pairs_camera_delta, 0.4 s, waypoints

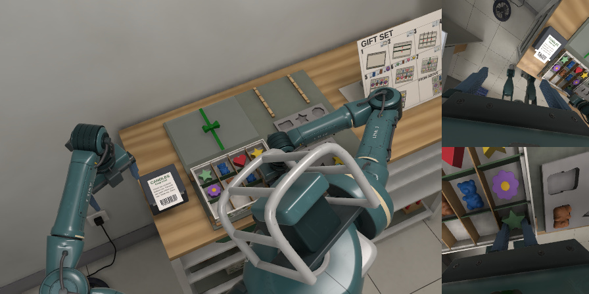R 177 117 1438, 7 58 81, 91 -37 19, 26. L -256 104 1127, 7 58 81, 71 -60 36, 110. Base. Camera 2147, -7 -58 -81

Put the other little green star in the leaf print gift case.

R: position x=+0 y=+0 z=+0 grip=+15
